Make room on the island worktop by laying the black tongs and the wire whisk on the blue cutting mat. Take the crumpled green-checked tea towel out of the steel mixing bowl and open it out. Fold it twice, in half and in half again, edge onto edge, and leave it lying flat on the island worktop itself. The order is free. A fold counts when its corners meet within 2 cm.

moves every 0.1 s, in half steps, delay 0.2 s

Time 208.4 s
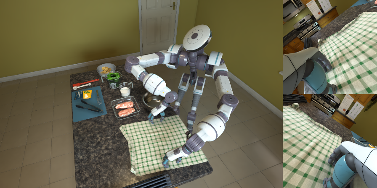C541 R520787499500600500402500480051t521523653i530593655m506594654e471705584 L540790407500600500598500520052t521479653i530407654m506407654e646734488

Rt500504500i500495500m500496501 Lt500495500i500505500m500504500
R500510498t500504500i500495500m500496501 Lt500495500i500505500m500504500
Rt500504500i500495500m500496500 Lt500495500i500505500m500504500
Rt500504500i500495500m500495500 Lt501494500i500505500m500504500
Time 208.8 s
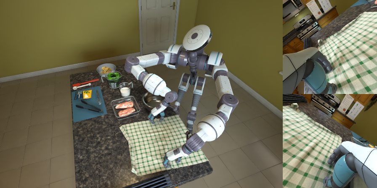C541 R520787499500600500402500480041t521527653i530588655m506588654e470705584 L540790407500600500598500520041t521476654i530414655m506414654e646734488

Rt500505500i500494500m500496500 Lt501494499i500505500m500504500
Rt500505500m500496500 Lt501494499i500505500m500504500
R500510500t500505500i500493500m500496501 Lt500494500i500505500m500504500
Rt500505500i500493500m500496501 Li500505500m500504500
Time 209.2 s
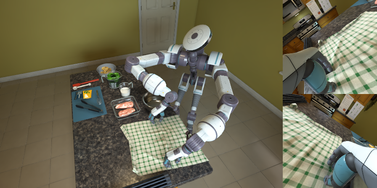C541 R520787498500600500402500480033t521531653i530585655m506584654e470705584 L540790407500600500598500520032t521471653i530419655m506418654e645734488

R502508500t500505500i500493499m500495500 Lt500496500i500505500m500504500
Rt500505500i500492500m500494500 Lt500495500i500505500m500504500
R500510498t500505500i500493500m500495500 Lt500494500i500505500m500504500
Rt500505500i500494500m500495500 Li500505500m500504500
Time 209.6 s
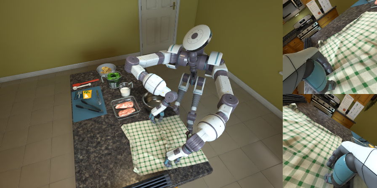C541 R520787499500600500402500480021t521536654i530578655m506577654e470705584 L540790407500600500598500520022t522467653i530425655m506423654e646734488

Rt500506500i500492499m500495500 Lt500494500i500506500m500504500
Rt500506500i500492499m500495500 Lt500494500i500506500m500504501
Rt500506500i500493500m500495500 Lt500494500i500506500m500504501
Rt500506500i500494500m500495500 Lt500493500i500506500m500505500
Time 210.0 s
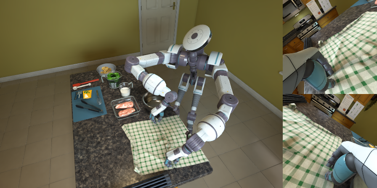C541 R520787499500600500402500480008t522542654i530570655m506571655e470706584 L540790407500600500598500520011t521461654i530431655m506428655e646734488

Rt500507499i500493499m500495500 Lt500493499i500506499m500506499
R498510498t500508499i500493499m500495500 Lt500493500i500505499m500506500
Rt500504499m500494500 Lt500498499m500505500
Rt500505498i500497499m500499499 Lm500505500
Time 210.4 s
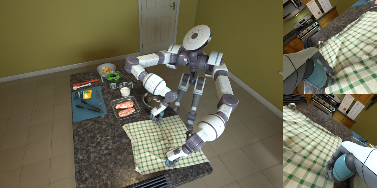C541 R520787499501600500402501480000t521545655i530565655m506565655e470706584 L540790407500600500598500520000t521456654i530436655m506436655e646734488

Rt502521493i499487495m500494497 L498510498t502482494i499513495m500505497
Rt504534487i498479491m501491495 Lt503468488i498521491m501508495
Rt505542481i498473487m501488493 L500510498t505459482i498527487m501510493
R498508500m501489494 Lm501509494
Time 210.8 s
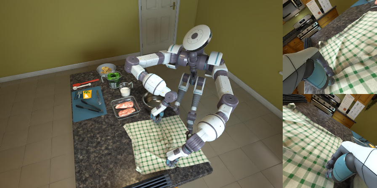C541 R520787498501600500402501480000t521548654i532563655m506563654e470706584 L540790407500600500598500520000t522454653i532438655m506439653e646734488

Li496526487
R498510500
hold
Lm501509495
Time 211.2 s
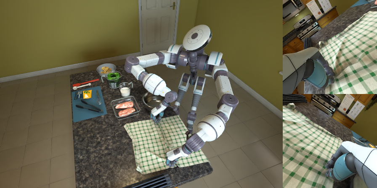C541 R520787499501600500402501480000t520548654i530563655m506562654e470706584 L540790407500600500598500520000t521453653i531437655m506440653e646734488

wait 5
R498504498t506538482i498475487
R500500500t504526489i498485493m500497497
R502500500500500502500t502504497i499503498m499508500
R504500500500500504500t501490500i500512500m499515501
R506502500500500504500t502487500i501514499m500515501
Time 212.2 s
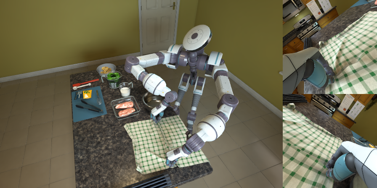C541 R520787499500600500402500480000t519549653i529566655m506565653e470705584 L540790407500600500598500520000t521453653i531437655m505440653e646734488

R508502498500500504500t502487501i501513500
R508502498t501495500i501505500m500503500
R508502500500500504500
Rt500501500i500498500m500499500
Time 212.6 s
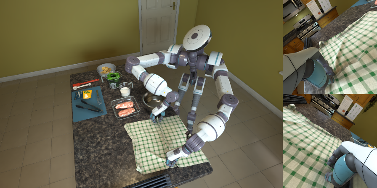C541 R522787499498600500402498480023t522537653i530580654m506580654e472705583 L540790407500600500598500520000t521453653i531437655m505440653e646734488

hold
hold
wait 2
R498502496
hold
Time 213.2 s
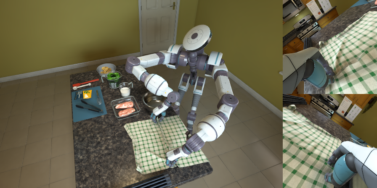C541 R522787499496600500402496480021t522538653i530578654m506579654e472705582 L540790407500600500598500520000t521453653i531437655m505440653e646734488

hold
R500502498
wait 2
R500504500500502498500
R502504500
R502506500
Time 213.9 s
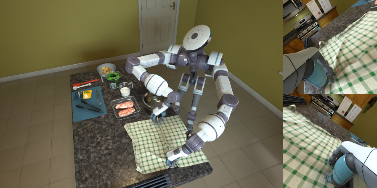C541 R522787499496600500402496480021t522538653i530578654m506579654e472705582 L540790407500600500598500520000t521453653i531437655m505440653e646734488

R500510498
Rt499499501
R498510498
hold
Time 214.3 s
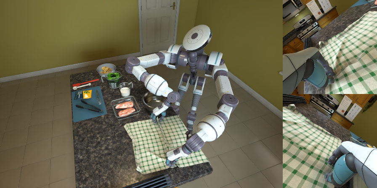C541 R523787499497600499402497480019t521539653i530578654m506579654e472706582 L540790407500600500598500520000t521453653i531437655m505440653e646734488

Rt500500501m500499500
Rt500503500i500496500m500495500
R498510500500500502500t500504500
Rt500505500i500496500m500495500
Rt500505500i500496500m500495500
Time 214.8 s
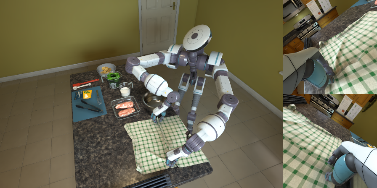C541 R523787499498600499402497480014t521541653i530575654m506575654e472706582 L540790407500600500598500520000t521453653i531437655m505440653e646734488

Rt500504500i500496500m500495500
Rt500505500i500496500m500495500
Rt500505500i500496500m500495500
Rt500505500i500496500m500495500
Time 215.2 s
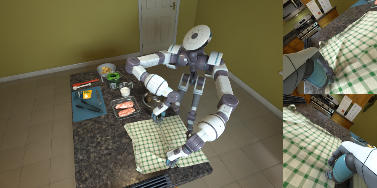C541 R523787499497600499402497480004t521546653i530571654m506569654e472706582 L540790407500600500598500520000t521453653i531437655m505440653e646734488

Rt500501500i500495500m500495500
R498510498i500494500m500494500
Ri500493499m500494499
Rt500504499i500495499m500498499
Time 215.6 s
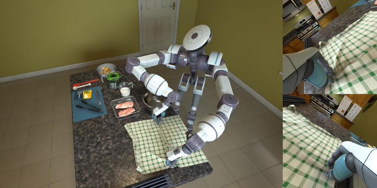C541 R523787499497600499402497481000t521546654i530567655m506565656e472706582 L540790407500600500598500520000t521453653i531437655m505440653e646734488

R500510500t502519494i499490495m501494496
Rt504532487i498482491m501490494
Rt505541481i498476488m501486493
R498508498
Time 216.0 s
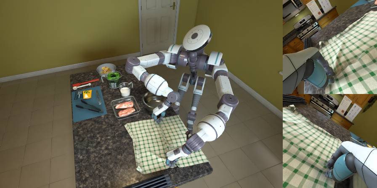C541 R523787499497600499402497480000t521548654i529566655m506563654e472706582 L540790407500600500598500520000t521453653i531437655m505440653e646734488

hold
Rm503490494
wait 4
R502490498 L504492498
R506468500 L510470500
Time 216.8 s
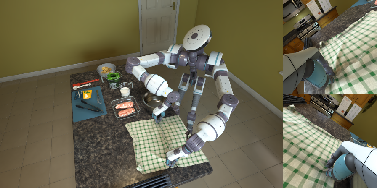C541 R523787499497600499402497480000t522549653i531565655m504559653e472706582 L540790407500600500598500520000t521453653i531437655m505440653e646734488

R510440500e508456504 L518440502
R516420502i497474488e518426504 L526416506
R522410504e520422506 L532406508
R526412506e526418506 L536410508
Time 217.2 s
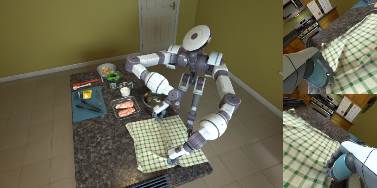C541 R525777499497600499402497480000t522549653i531565655m504559653e474697583 L543779407500600500598500520000t521453653i531437655m505439653e651729487

R534416508e534414504 L544418508
R544418508500498502500e536424500 L552418512
R560420514e536444494 L570422518500498500500
R570418520500496504500e540450488 L578420522500496500500
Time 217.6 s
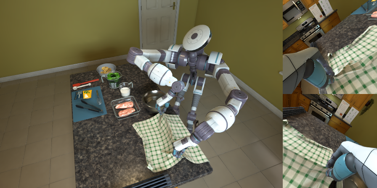C541 R532759501496600499402496480000t522549653i531565655m504559653e480681584 L552761409500600500598500520000t521453653i531437655m505439653e661721486

R576424522e542452486 L584424524
R576426522500496504500e546450486 L584426524502496500500
R578430522e550452484 L586430524
R580428522500496504500e554452484 L588430524502496498500
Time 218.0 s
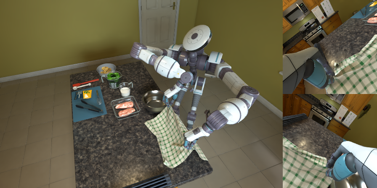C541 R549741506493600498403493477000t522549653i531565655m504559653e489670581 L571743415500600499597501523000t521453653i531437655m505439653e679714488

R582428522e556452486 L588428524
R580430524502496502500e558454488 L588428526502498500500
R578428522502496504500 L588428526502496500500
R578428522 L586430524e560474524
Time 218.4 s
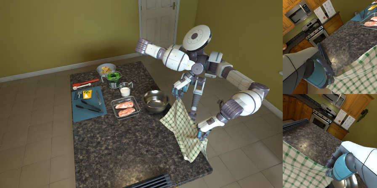C541 R564728510492600497404491475000t522549653i531565655m504559653e500660578 L587730419500600499597500524000t521453653i531437655m505439653e694709492

R576434520500498502500 L582434522502498498500e550474522
R566440518500498502500 L574438522502498498500e544478522
R550454514500498502500e546462504 L556452518e534484518
R534468510500498502500e534468508 L538468510502498500500
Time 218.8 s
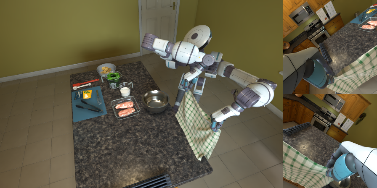C541 R579713514489599497404489473000t521549653i531565655m504559653e512651577 L604716424500600499596500526000t521453653i531437655m505439653e706705497

R516482504 L518482504
hold
hold
hold
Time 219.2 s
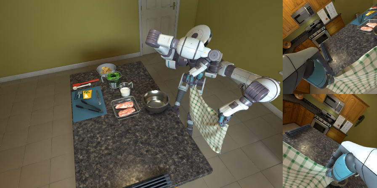C541 R584709515488599497405488473000t521549653i531565655m504559653e517647578 L610711426500600500596500527000t521453653i531437655m505439653e710703499

R500500500
hold
R502498502
R502498502 L500500500
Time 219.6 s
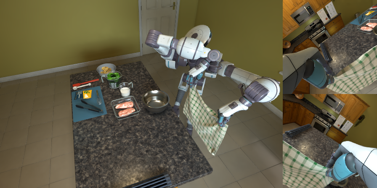C541 R584709515488599497405488473000t521549653i531565655m504559653e517647578 L609711426500600500596500527000t521453653i531437655m505439653e709703499

hold
hold
hold
hold
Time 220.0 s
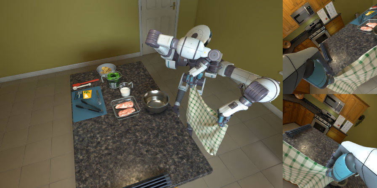C541 R584709516488599497405488473000t521549653i531565655m504559653e517647578 L609711426500600500596500527000t521453653i531437655m505439653e709703499

hold
hold
hold
hold
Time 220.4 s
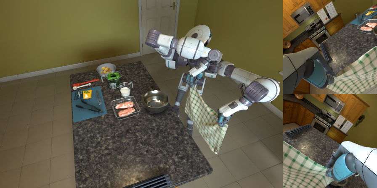C541 R584709516488599497405488473000t521549653i531565655m504559653e517647578 L609711426500600500596500527000t521453653i531437655m505439653e709703499

hold
hold
hold
hold
